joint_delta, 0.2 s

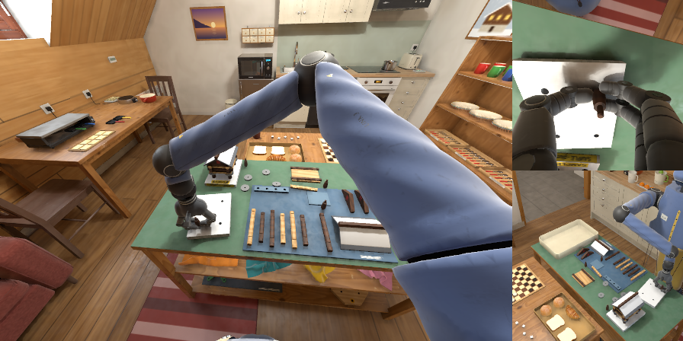R joints 104 -8 -110 109 -65 1 110, 527 243 848, 7 5 -100, -9 99 4, 7, tips 0 -18 159, 15 11 160, -15 13 159. Torso joints 652. Base. Camera 141 -27 1479, 76 5 -65, 4 -100 -2

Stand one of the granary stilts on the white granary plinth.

R499500499500501498500493t500505498i500498499m500494497
